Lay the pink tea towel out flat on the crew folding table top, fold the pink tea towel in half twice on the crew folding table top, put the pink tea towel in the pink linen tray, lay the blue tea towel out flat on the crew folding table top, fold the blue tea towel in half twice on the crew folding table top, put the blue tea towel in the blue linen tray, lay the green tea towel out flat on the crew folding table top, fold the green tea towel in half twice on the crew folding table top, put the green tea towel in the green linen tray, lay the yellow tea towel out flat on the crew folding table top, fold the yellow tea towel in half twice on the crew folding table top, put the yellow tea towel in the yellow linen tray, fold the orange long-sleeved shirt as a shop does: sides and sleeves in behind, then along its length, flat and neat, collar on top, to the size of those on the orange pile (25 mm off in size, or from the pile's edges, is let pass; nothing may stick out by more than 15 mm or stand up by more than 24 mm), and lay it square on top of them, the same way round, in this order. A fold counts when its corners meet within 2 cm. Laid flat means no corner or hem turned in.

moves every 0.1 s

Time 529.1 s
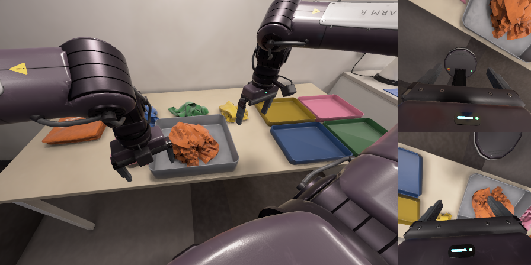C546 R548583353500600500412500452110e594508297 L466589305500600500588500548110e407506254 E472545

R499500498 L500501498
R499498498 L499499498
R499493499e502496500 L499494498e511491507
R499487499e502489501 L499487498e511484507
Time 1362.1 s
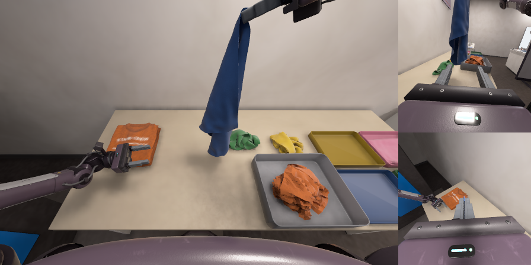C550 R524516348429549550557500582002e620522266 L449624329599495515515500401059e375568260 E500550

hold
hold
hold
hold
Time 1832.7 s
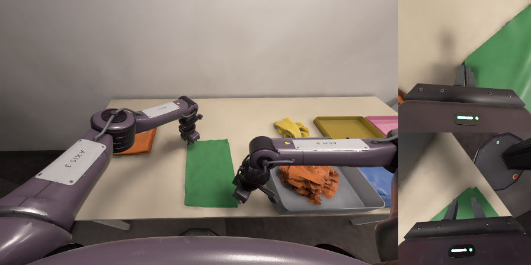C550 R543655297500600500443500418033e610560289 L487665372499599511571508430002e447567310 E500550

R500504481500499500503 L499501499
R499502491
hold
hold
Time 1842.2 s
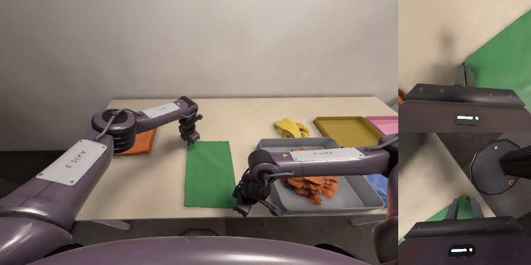C550 R542660289500600499448500415029e610563288 L487665372499599511571508430002e447567310 E500550

hold
hold
R499498504500500500504
R499494510500501500506
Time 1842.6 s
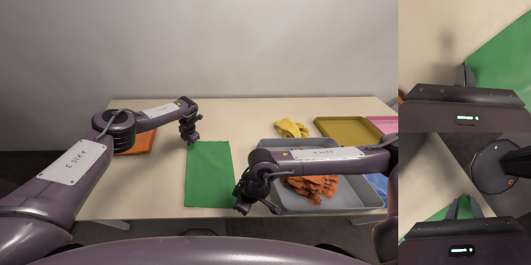C550 R542659291500600499447499415029e610563288 L487665372499599511571508430002e447567310 E500550

R499488521501502500500
R499484531501503500508
R499486538500503500500e494485508
R499492543500503499500e490487512
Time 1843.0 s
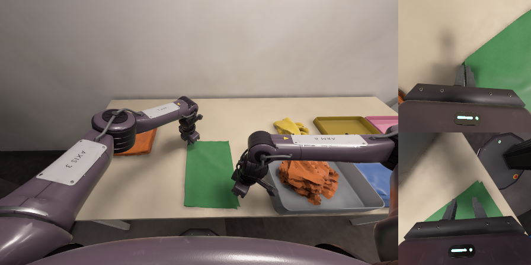C550 R542653305500600500444500417037e609558290 L487665372499599511571508430002e447567310 E500550

R498497546500504500500
R498500546500504500503
R499500546500503500500
R498500546501503500500
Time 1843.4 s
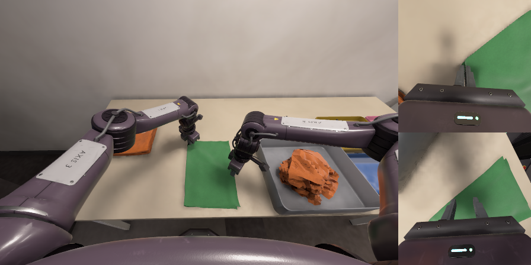C550 R541652323500600499440499420040e603557295 L487665372499599510571508430002e447567310 E500550

R499501546501504500500
R499501546500504500503e477496516
R499502545500504500500e475496516
R499502544501504500500e474498515
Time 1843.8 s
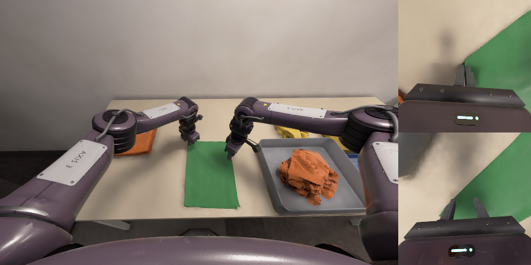C550 R541653346500600499435499424043e594557301 L487666372499599511571508430002e447568310 E500550

R500504544501503500500
R501506544500503500500
R500509542499504500500
R499509538500504501500
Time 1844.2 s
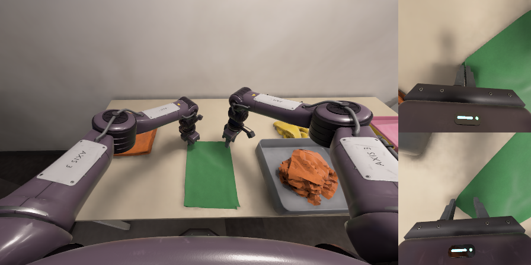C550 R541656366499600498431498428043e580559308 L487666372499599511571508430002e447568310 E500550

R499506526
R500503515500501500500
R500501506
hold
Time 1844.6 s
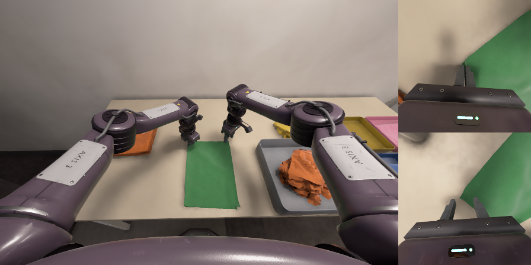C550 R541657372499600497430497429043e569561310 L487666372499599511571508430002e447568309 E500550

hold
hold
hold
hold
R500500497
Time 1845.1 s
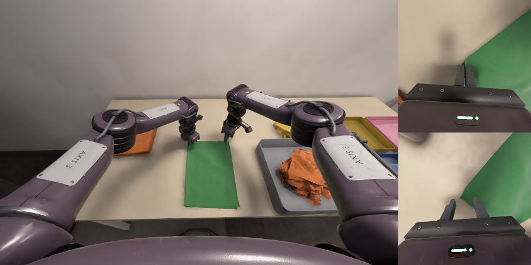C550 R541657372499600497430497429043e570561310 L487666372499599511571508430002e447568310 E500550

hold
hold
hold
R499503499
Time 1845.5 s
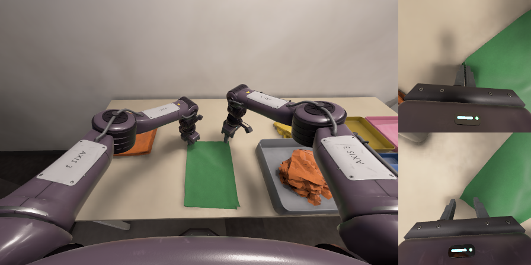C550 R541657372499600498430497429043e570561310 L487666372499599511571508430002e447568310 E500550

R499508499
R499514499
R499517500
R498517500
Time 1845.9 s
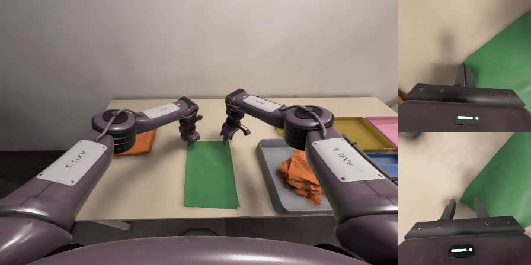C550 R541663372499600497430497429043e566564310 L487666372499599511571508430002e447568309 E500550

R498515500
R499512499501500500500
R500509498
R500506498
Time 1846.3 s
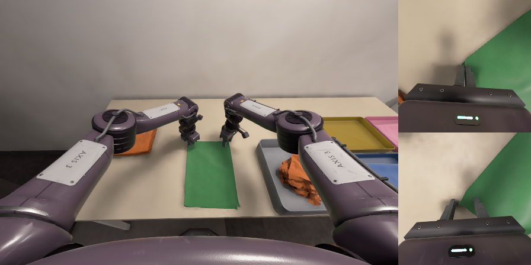C550 R540668373498600498430497429043e563568309 L487666372499599511571508430002e447568310 E500550

R500504497
R500504497
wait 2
R500504497500500500494
hold
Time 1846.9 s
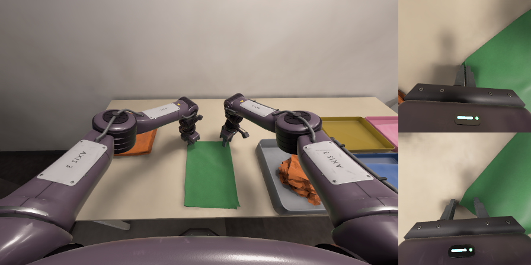C550 R540668373498600498430497429043e562568310 L487666372499599511571508430002e447568310 E500550

hold
R500504497500500499505
R501504498500500499494
hold
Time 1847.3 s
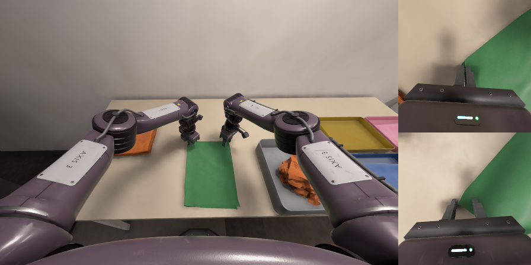C550 R540668373498600497430497429038e562568310 L487666372499599511571508430002e447568310 E500550

R500504497501500499488
R499504496
R500504496501501499492
R499504496
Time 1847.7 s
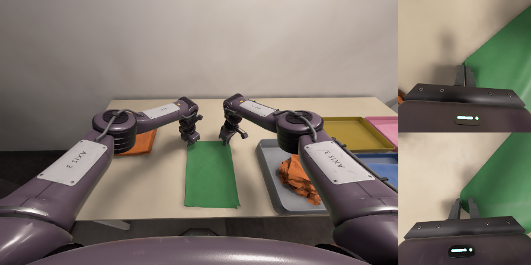C550 R539668372498600498430497429019e563568310 L487666372500599511571508430002e447568310 E500550

R500504497500500500493
R500504496
R500504496500500499496
R500504495
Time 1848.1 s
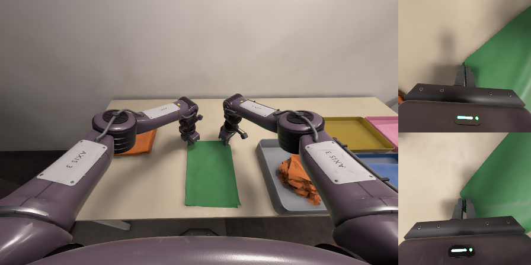C550 R538668372498600498430497429007e564568310 L487666372500599511571508430002e447568310 E500550

R500504496500500499495
R500504495
R500504495
R499504495
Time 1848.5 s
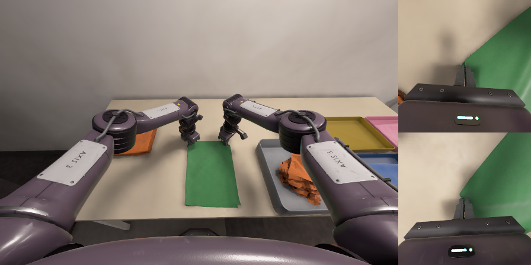C550 R538668371498600498430498429002e564568309 L487666372500599511571508430002e447568310 E500550

R499504494
hold
hold
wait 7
R500503495500500500500 L500500498500500499500
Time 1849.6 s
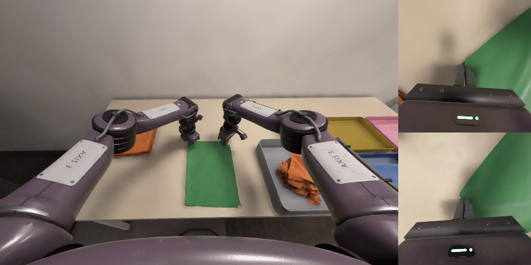C550 R538668371499600498430498429002e565568309 L487666372500599511571508430002e447568310 E500550

R500501495500499501500 L500498498499501499500
R500497495501497502500 L499496498498503498500
R501493496502496503500 L499494498497504496500
R501490496503496504500 L499493496497505495500
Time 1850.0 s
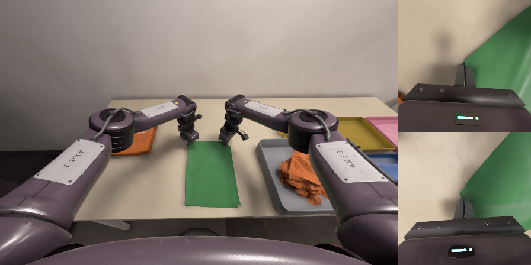C550 R538666369496600500433497426002e571566309 L487664372504600508569503427002e445567310 E500550

R501488495504495505500 L500492495498506495500
R501487492505493506500e531488493 L499490492501507494500
R500485489506491508500 L499488489503509492500
R499484486506490510500 L498486486505510490500e457490496
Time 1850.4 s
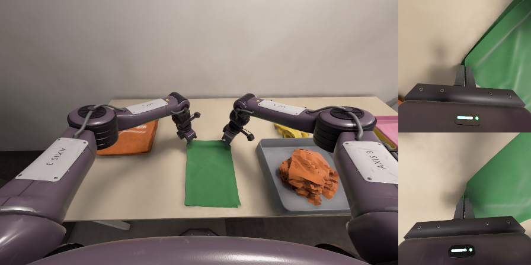C550 R538660367486599506441497420002e586561305 L487659369513599507560498420002e434564309 E500550

R499484485507489510500 L499484485506511489500
R500485485507489510500 L499485484506511490500
R501486486506490509500 L499487485506509491500
R501490490504493507500 L500491490505507493500
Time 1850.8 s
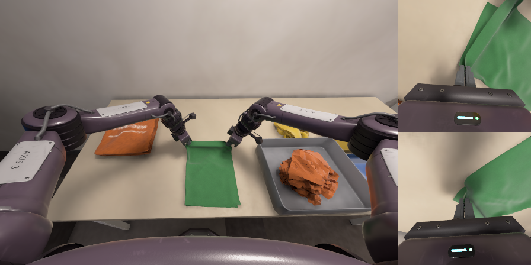C550 R538654362472595512453497412002e601559297 L487654364528595512548498412002e416561305 E500550

R501495494502496504500 L500495493503504496500
R500499497501498502500 L500499496501502498500
hold
hold
